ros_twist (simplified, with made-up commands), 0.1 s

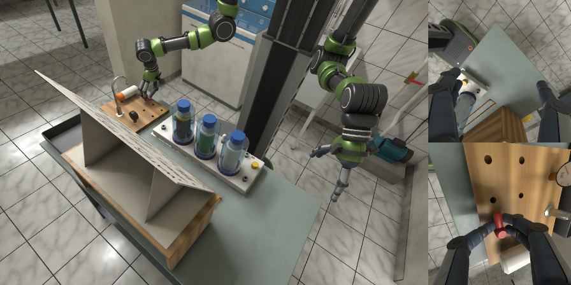R 369 -453 48, 37 1 -93, 93 2 37, 10, tips 0 -14 144, 12 11 146, -12 15 146. L 400 382 252, 0 0 -100, 77 64 0, 126, tips 0 75 145, 12 -73 147, -12 -73 147. Base. Camera 907 275 750, -57 -32 -76, -60 79 12

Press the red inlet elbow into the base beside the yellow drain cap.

right_twist: {linear: {x: 0.000, y: -0.001, z: 0.051}, angular: {x: 0.00, y: 0.00, z: 0.00}}
right_gripper: {position: 0.000}
right_thumb: {thumb_x: 0.000, thumb_y: 0.000, thumb_z: 0.000}
right_index: {index_x: 0.000, index_y: 0.000, index_z: 0.000}
right_middle: {middle_x: 0.000, middle_y: 0.000, middle_z: 0.000}
left_twist: {linear: {x: 0.000, y: 0.000, z: 0.000}, angular: {x: 0.00, y: 0.00, z: 0.00}}
left_gripper: {position: 0.126}
left_thumb: {thumb_x: 0.000, thumb_y: 0.000, thumb_z: 0.000}
left_index: {index_x: 0.000, index_y: 0.000, index_z: 0.000}
left_middle: {middle_x: 0.000, middle_y: 0.000, middle_z: 0.000}
cmd_vel: {linear: {x: 0.000, y: 0.000}, angular: {z: 0.00}}
